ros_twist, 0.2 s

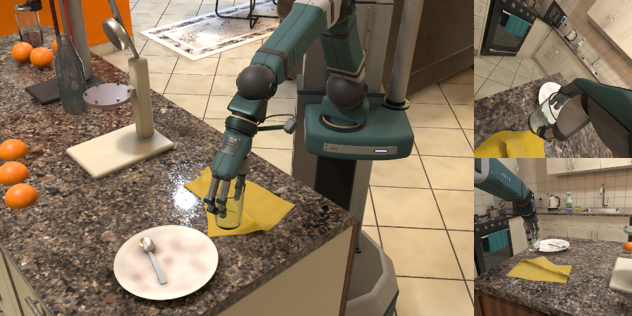R 646 -283 96, 5 -3 -100, 89 -45 6, 50, tips 15 14 124, 21 79 126, 4 78 125. Camera 1474 -203 758, -83 -7 -56, -8 100 0

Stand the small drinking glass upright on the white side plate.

twist: {linear: {x: 0.170, y: -0.141, z: 0.003}, angular: {x: -0.02, y: -0.01, z: -0.08}}
gripper: {position: 0.035}
thumb: {thumb_x: 0.000, thumb_y: 0.000, thumb_z: 0.000}
index: {index_x: 0.000, index_y: 0.000, index_z: 0.000}
middle: {middle_x: 0.000, middle_y: 0.000, middle_z: 0.000}
